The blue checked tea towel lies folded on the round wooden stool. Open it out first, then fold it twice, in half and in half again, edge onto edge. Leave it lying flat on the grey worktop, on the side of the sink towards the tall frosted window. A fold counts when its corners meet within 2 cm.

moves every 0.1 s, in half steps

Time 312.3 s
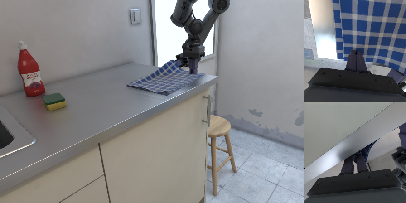C522 R519568530430501429565460436012e592494571 L547574509500600500429500570007e533482438

hold
hold
L504502493500498500497
L510502487
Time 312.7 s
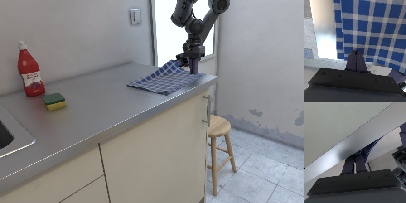C522 R519568530430501429565460436012e592494571 L548574508500600500428500570007e533482437

L513502485
L511502486
L511504486497500500500
L511504486
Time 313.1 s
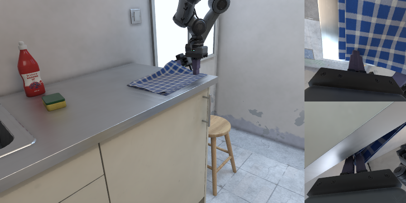C522 R519568530430501429565460436012e592494571 L550574505500600500428500570000e533483435

L509502492
hold
hold
hold
hold
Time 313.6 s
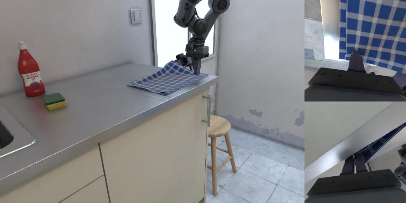C522 R520568530430501429565460436012e592494571 L551574505500600500428500570000e534483434

R507498496500500500505
R517500495e531508498 L501502499500502500500
R527502505e540506503
R531500520e534502512
